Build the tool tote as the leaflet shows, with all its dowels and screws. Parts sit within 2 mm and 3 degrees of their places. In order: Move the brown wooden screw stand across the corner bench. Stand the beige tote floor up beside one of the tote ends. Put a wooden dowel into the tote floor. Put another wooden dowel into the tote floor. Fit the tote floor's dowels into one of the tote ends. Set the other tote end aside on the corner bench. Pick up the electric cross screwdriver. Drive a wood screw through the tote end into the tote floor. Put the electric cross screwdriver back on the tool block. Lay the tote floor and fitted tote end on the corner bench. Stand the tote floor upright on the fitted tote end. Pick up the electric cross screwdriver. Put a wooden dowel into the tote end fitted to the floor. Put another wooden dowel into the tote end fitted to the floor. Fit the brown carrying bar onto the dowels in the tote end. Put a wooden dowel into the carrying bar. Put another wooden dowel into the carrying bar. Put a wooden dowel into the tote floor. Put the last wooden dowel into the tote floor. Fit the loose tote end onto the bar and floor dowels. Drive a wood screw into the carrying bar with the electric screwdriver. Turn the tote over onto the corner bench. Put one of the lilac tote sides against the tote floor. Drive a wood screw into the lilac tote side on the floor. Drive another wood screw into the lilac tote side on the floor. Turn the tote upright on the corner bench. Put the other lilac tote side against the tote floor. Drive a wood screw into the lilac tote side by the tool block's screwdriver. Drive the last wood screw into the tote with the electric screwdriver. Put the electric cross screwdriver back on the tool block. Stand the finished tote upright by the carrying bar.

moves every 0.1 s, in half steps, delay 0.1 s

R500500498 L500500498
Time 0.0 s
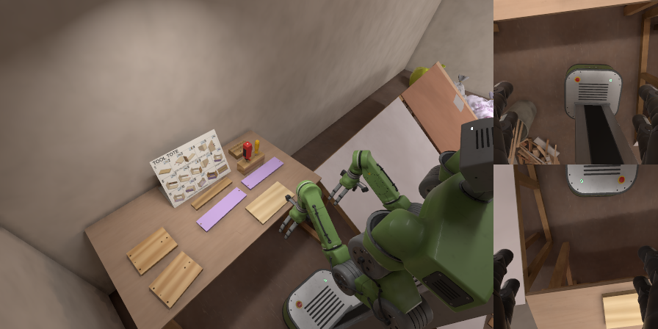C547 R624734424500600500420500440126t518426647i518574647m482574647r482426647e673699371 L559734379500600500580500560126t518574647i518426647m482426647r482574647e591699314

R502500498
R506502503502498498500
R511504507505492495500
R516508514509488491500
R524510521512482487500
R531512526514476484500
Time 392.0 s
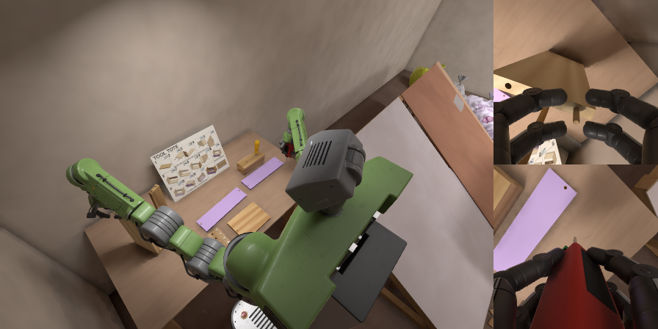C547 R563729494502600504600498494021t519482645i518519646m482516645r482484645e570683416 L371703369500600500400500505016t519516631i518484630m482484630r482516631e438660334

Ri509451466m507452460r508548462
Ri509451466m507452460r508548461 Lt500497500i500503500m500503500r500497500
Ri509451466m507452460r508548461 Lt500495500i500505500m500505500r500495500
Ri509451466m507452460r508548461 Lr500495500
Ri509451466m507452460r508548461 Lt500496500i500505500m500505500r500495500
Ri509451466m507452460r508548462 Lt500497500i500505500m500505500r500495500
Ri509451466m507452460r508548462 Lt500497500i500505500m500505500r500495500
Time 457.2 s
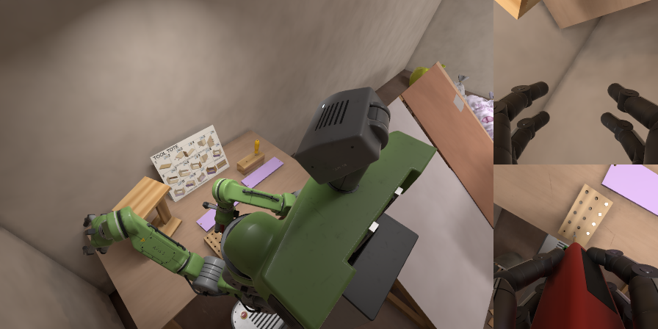C547 R481717368493600500525502597021t519482645i518519646m482516645r482484645e559678369 L374681337429568517519542411072t519546647i518457648m482457648r482543648e476687309

R547470594503528523500i510450465m507452461r508548462 L544456586490490497500
R551478597508530521500i510450465m507452461r508548462 L562476592486490500500
R553484599509532523500i510450465m507452461r508548462 L574496593482490502500
R553494601511532523500i510450465m507452461r508548462 L582516590481490508500
R553502601513532524500i510450465m507452461r508548462 L586524589480494512500
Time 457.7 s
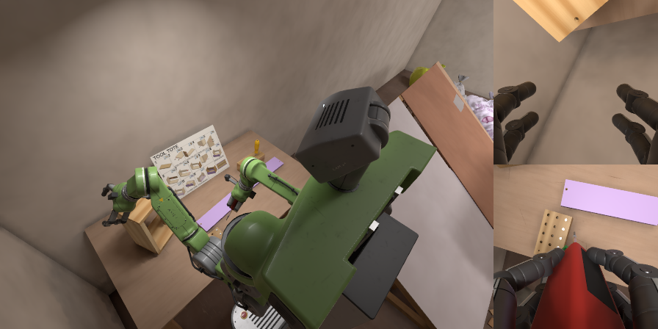C547 R492711393473596507548507587021t519482645i518519646m482516645r482484645e576683369 L386673359429570504527533409085t519550647i518450647m482450647r482550647e477680321

R549516596516530522500i510450465m507452461r508548462 L589534585480500518500
R546528590516528520500i510450465m507452461r508548462 L589538583479504522500
R540542575516524516500i510450465m507452461r508548462 L587542579481510528500
R531550560515520512500i510450465m507452461r508548462 L588546575482516532500
R521544541511514507500i510450465m507452461r508548462 L588550571484524534500
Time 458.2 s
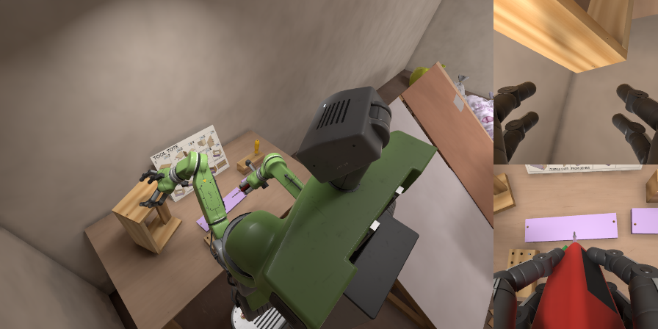C547 R504716418460588526567509574021t519482645i518519646m482516645r482484645e587691361 L409681381418556492522520405085t519550647i518450647m482450647r482550647e490687328

R513532524507510505500i510450465m507452461r508548462 L585552566488528535500
R507516509i510450465m507452461r508548462 L583554562490534535500
R504506500i510450465m507452461r508548462 L582556558492538535500
Ri510450465m507452461r508548462 L582558556496544536500
Ri510450465m507452461r508548462 L581562552498548534500
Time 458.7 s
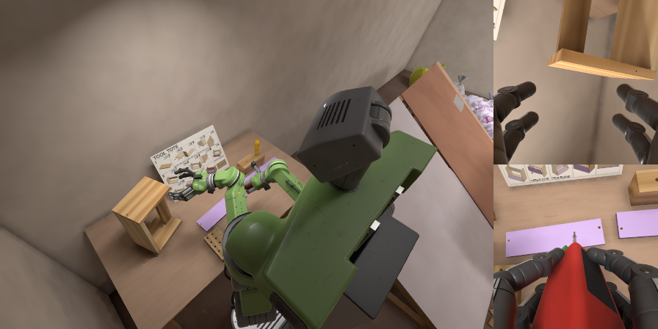C547 R507723424458585534572508569021t519482645i518519646m482516645r482484645e590694357 L430694400405528511492511401085t519550647i518450647m482450647r482550647e502697320

Ri510450465m507452461r508548462 L575568543498550532500
Ri510450465m507452461r508548462 L570570534498550530500
Ri510450465m507452461r508548462 L560578517499544522500
Ri510450465m507452461r508548462 L547586495500534516500
Ri510450465m507452461r508548462 L532592469501520508500
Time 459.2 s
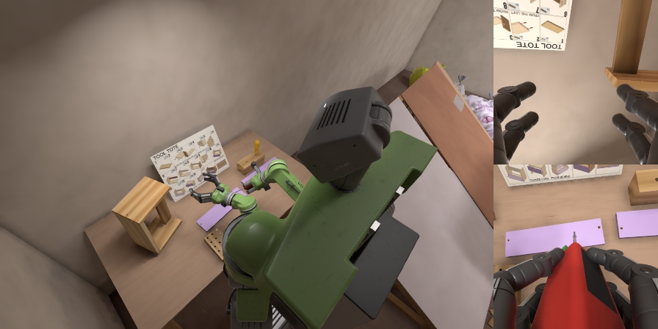C547 R507724424459585534572508569021t519482645i518519646m482516645r482484645e590694357 L450710412413504549451502413085t519551647i518450647m482450647r482551647e505705304

Ri510450465m507452461r508548462 L522596450500510504500
Ri510450465m507452461r508548462 L514592445
Ri510450465m507452461r508548462 L512586447
Ri510450465m507452461r508548462 L509566459
Ri510450465m507452461r508548462 L505544472
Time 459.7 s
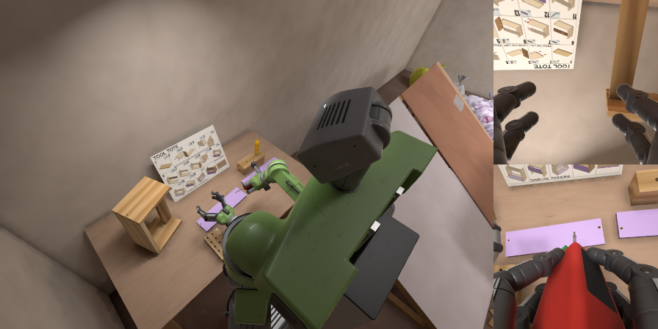C547 R507724424459585534572508569021t519482645i518519646m482516645r482484645e590694357 L456734401418500557443500418085t519551647i518450647m482450647r482550647e505709293

Ri510450465m507452461r508548462 L504522486
Ri510450465m507452461r508548462
Ri510450465m507452461r508548462
Ri510450465m507452461r508548462
Ri510450464m507452461r508548462
Ri510450464m507452461r508548462
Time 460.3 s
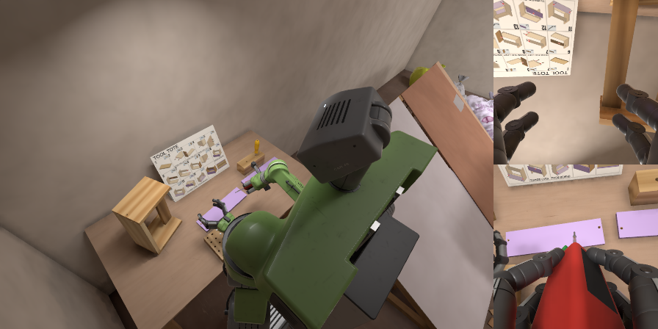C547 R507724424459585534572508569021t519482645i518519646m482516645r482484645e590694357 L457740398418500557443500418085t519551647i518450647m482450647r482550647e505709292

R500498498i510450465m507452461r508548462 L498498498
R498498498i510450465m507452461r508548462 L496500498
Ri510450464m507452461r508548462
Ri510450464m507452461r508548462
Ri510450464m507452461r508548462
Ri510450464m507452461r508548462
R500494498i510450464m507452461r508548462
R500490498i510450464m507452461r508548462e500492500 L500492500e500492502
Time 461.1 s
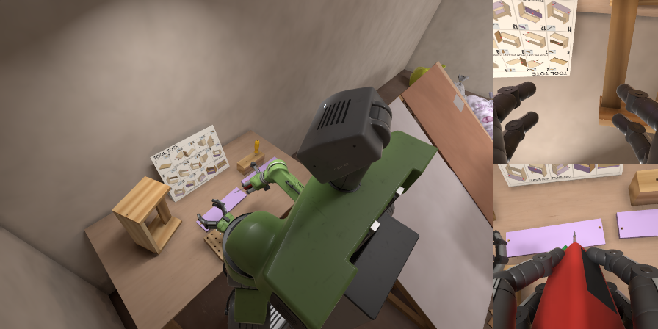C547 R506724424459585534572508569021t519482645i518519646m482516645r482484645e590695357 L456740398418500557443500418085t519551647i518450647m482450647r482550647e505709292

R500484496i510450464m507452461r508548462e500486500 L500486500e500486502
R500486498i510450464m507452461r508548462e502488500 L502486498e500488502
Ri510450464m507452461r508548462
R502498498i510450464m507452461r508548462
Ri510450464m507452461r508548462
Ri510450464m507452461r508548462
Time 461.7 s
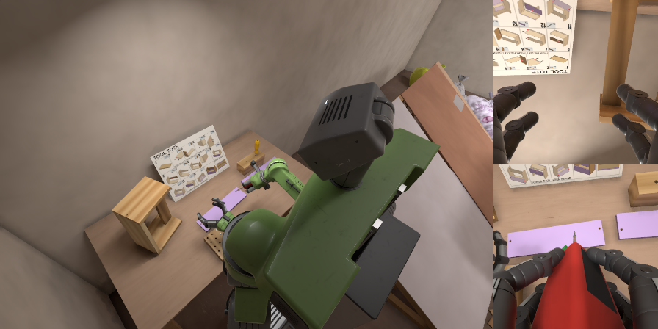C547 R506722424459585534572508569021t519482645i518519646m482516645r482484645e590693357 L456738398418500557443500418085t519551647i518450647m482450647r482550647e505707292

Ri510450464m507452461r508548462
Ri510450464m507452461r508548462 B504500505
Ri510450464m507452461r508548462 B515501516
Ri510450464m507452461r508548462 B529502531
Ri510450464m507452461r508548462 B541503543
Ri510450464m507452461r508548462 B548504551
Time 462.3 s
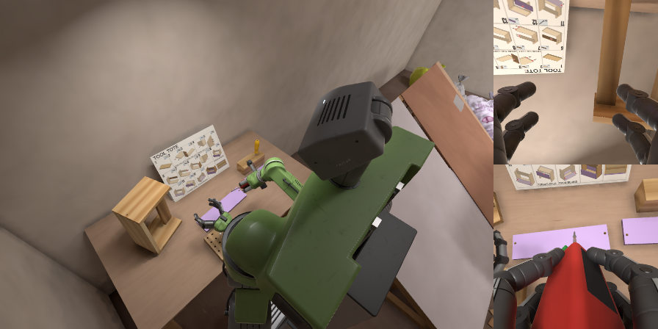C547 R500721424456584532569508572021t519482645i518519646m482516645r482484645e584693363 L450737396415499553447500415085t519551647i518450647m482450647r482550647e502707293

Ri510450464m507452461r508548462 B551505554
Ri510450464m507452461r508548462 B548504552
Ri510450464m507452461r508548462 B540503543
Ri510450464m507452461r508548462 B527502530
Ri510450464m507452461r508548462 B512502514
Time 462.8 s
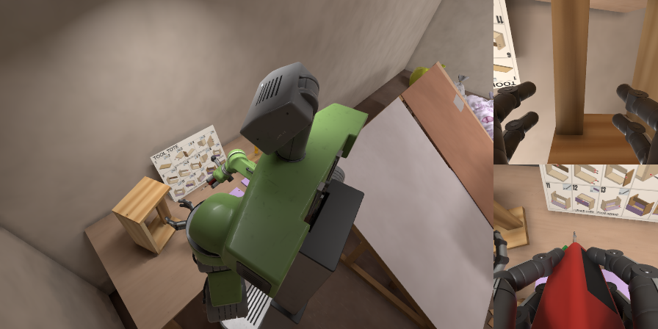C547 R459722430453585523555508583021t519482645i518519646m482516645r482484645e557693382 L416739393407501537463499407085t519551647i518450647m482450647r482550647e488707299

Ri510450464m507452461r508548462
Ri510450464m507452461r508548462
Ri510450464m507452461r508548462
Ri510450464m507452461r508548462
Ri510450464m507452461r508548462
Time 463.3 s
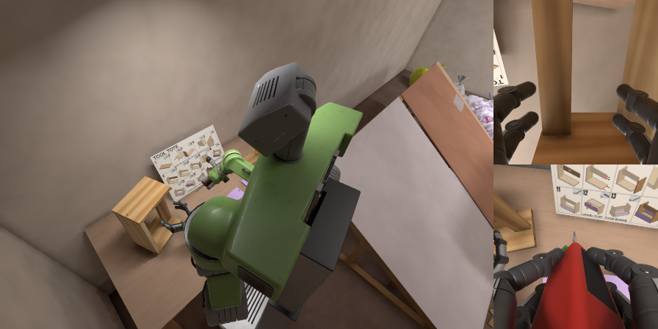C547 R457721427451584523553508584021t519482645i518519646m482516645r482484645e553692384 L414738389406500535465500406085t519551647i518450647m482450647r482550647e486707299

Ri510450464m507452461r508548462
Ri510450464m507452461r508548462
Ri510450464m507452461r508548462 L502498496
Ri510450464m507452461r508548462
Ri510450464m507452461r508548462
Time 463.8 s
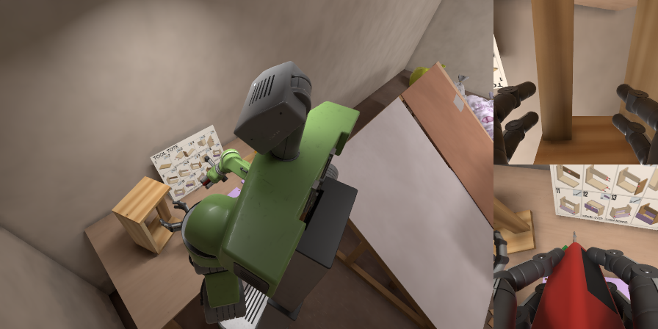C547 R455722428452585522553508584021t519482645i518519646m482516645r482484645e553693384 L413739391406500535465500406085t519551647i518450647m482450647r482550647e486707299

Ri510450464m507452461r508548462 L502502502
Ri510450464m507452461r508548462 L505510509500502500500
Ri510450464m507452461r508548462 L508518517500504500500
Ri510450464m507452461r508548462 L514524522500504500500
Ri510450464m507452461r508548462 L516524522500504500500
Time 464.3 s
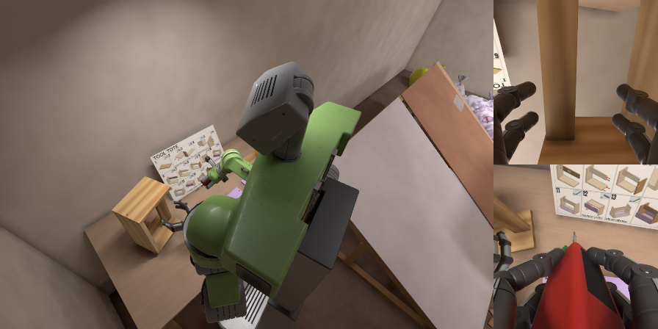C547 R456722428452585523553508584021t519482645i518519646m482516645r482484645e553693384 L414740391407500536464500407085t519551647i518450647m482450647r482550647e486708301

Ri510450464m507452461r508548462 L514520518500504500500
Ri510450464m507452461r508548462 L511514511500504500500
Ri510450464m507452461r508548462 L505506507
Ri510450464m507452461r508548462
Ri510450464m507452461r508548462
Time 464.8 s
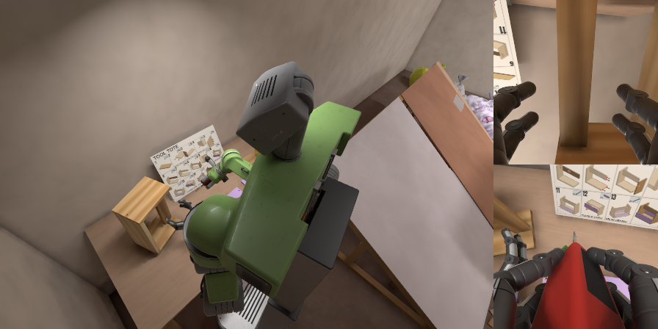C547 R456722428452585523553508584021t519482645i518519646m482516645r482484645e553693384 L417745396408500539461500408085t519551647i518450647m482450647r482550647e485709305

Ri510450464m507452461r508548462
Ri510450464m507452461r508548462 L496498500
Ri510450464m507452461r508548462 L490500503
Ri510450464m507452461r508548462 L479502510
Ri510450464m507452461r508548462 L464502516
